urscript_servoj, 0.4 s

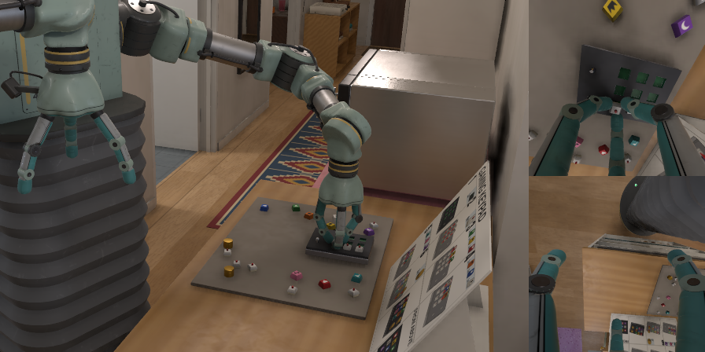R joints 109 39 -89 130 -106 110 146, 353 -144 319, 0 0 -100, 0 100 0, 142, tips 0 -82 147, 71 41 147, -71 41 147. L joints 59 59 -75 94 -135 95 74, 471 390 46, 0 0 -100, 37 93 0, 15, tips 0 15 147, 13 -8 147, -14 -8 146. Torso joints 502. Base. Camera 1136 -648 690, -59 71 -38, 76 65 4
servoj([1.8950, 0.6804, -1.5458, 2.2725, -1.8573, 1.9286, 2.5433]) # right
rq_move(0) # right
set_thumb([0.000, -0.082, 0.147]) # right
set_index([0.071, 0.041, 0.147]) # right
set_middle([-0.071, 0.041, 0.147]) # right
servoj([1.0314, 1.0330, -1.3089, 1.6353, -2.3593, 1.6575, 1.2888]) # left
rq_move(227) # left
set_thumb([0.000, 0.015, 0.147]) # left
set_index([0.013, -0.008, 0.147]) # left
set_middle([-0.014, -0.008, 0.146]) # left
set_torso([0.502])
set_base([0.000, 0.000, 0.0000])

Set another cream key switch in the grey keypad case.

servoj([1.8949, 0.6803, -1.5461, 2.2716, -1.8574, 1.9286, 2.5426]) # right
servoj([1.0235, 1.0286, -1.3085, 1.6293, -2.3612, 1.6482, 1.2916]) # left
rq_move(254) # left
set_thumb([0.000, 0.008, 0.143]) # left
set_index([0.007, -0.003, 0.143]) # left
set_middle([-0.008, -0.003, 0.143]) # left
set_base([0.000, 0.000, 0.0002])
